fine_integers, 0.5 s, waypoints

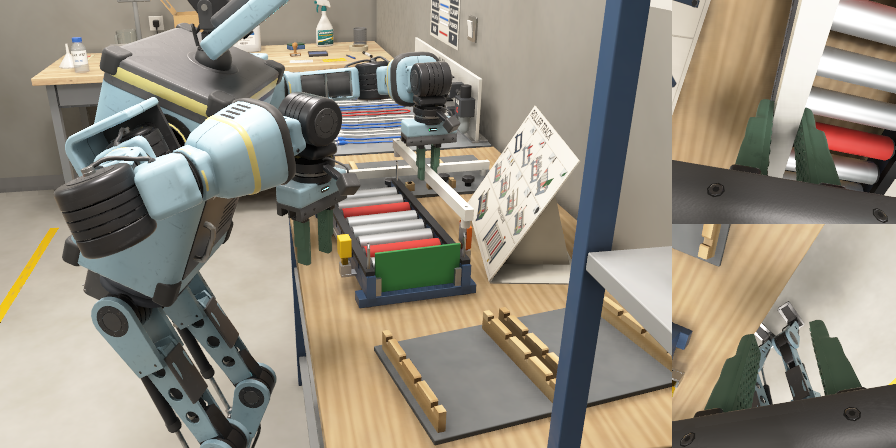R 368 -330 222, 0 0 -100, -42 -91 0, 41. L 493 177 175, 0 0 -100, -91 -42 0, 18. Base. Camera 615 -1236 682, -21 89 -41, 98 22 -2
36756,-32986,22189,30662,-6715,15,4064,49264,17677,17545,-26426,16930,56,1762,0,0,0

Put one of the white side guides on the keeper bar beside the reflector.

36758,-33024,22145,30669,-6719,0,4064,49163,17658,16354,-26439,16906,77,944,7,2,-2
